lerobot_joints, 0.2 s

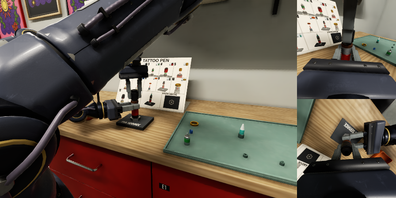R joints 10 52 48 77 -54 81 3, 543 -99 126, 0 0 -100, -67 74 0, 31. L joints 0 69 18 110 150 65 -29, 543 -99 82, 73 -68 -1, -68 -73 0, 29. Torso joints 529. Base. Camera 16 -403 288, 87 40 -29, 41 -91 -3
{"right_j1.pos": 10.3, "right_j2.pos": 52.2, "right_j3.pos": 47.7, "right_j4.pos": 77.2, "right_j5.pos": -54.3, "right_j6.pos": 81.2, "right_j7.pos": 2.9, "right_grip.pos": 29, "left_j1.pos": -0.2, "left_j2.pos": 69.1, "left_j3.pos": 18.2, "left_j4.pos": 109.5, "left_j5.pos": 149.9, "left_j6.pos": 65.1, "left_j7.pos": -29.1, "left_grip.pos": 26, "t1.pos": 528.8, "forward.pos": 0.0, "left.pos": 0.0, "turn_left.pos": 0.0}

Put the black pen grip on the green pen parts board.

{"right_j1.pos": 10.3, "right_j2.pos": 52.2, "right_j3.pos": 47.7, "right_j4.pos": 77.1, "right_j5.pos": -54.3, "right_j6.pos": 81.3, "right_j7.pos": 2.5, "right_grip.pos": 0, "left_j1.pos": -0.1, "left_j2.pos": 69.0, "left_j3.pos": 18.2, "left_j4.pos": 109.6, "left_j5.pos": 149.9, "left_j6.pos": 65.2, "left_j7.pos": -29.1, "left_grip.pos": 0, "t1.pos": 528.9, "forward.pos": 0.0, "left.pos": 0.2, "turn_left.pos": 0.0}
